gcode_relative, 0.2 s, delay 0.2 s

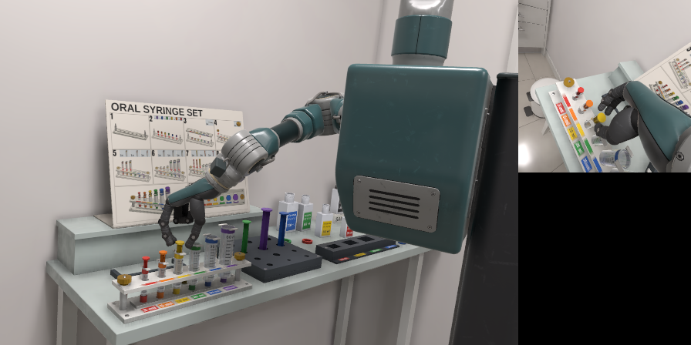R 469 -15 129, 1 7 -100, 95 31 3, 22, tips 15 28 124, 23 66 125, 6 66 125, -10 40 64, -21 39 58. Base. Camera -87 645 411, 50 -85 -15, -85 -52 10

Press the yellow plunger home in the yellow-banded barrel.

G91 G1 X12.6 Y3.2 Z4.3 A-1.7 B0.1 C-2.1 S40.0
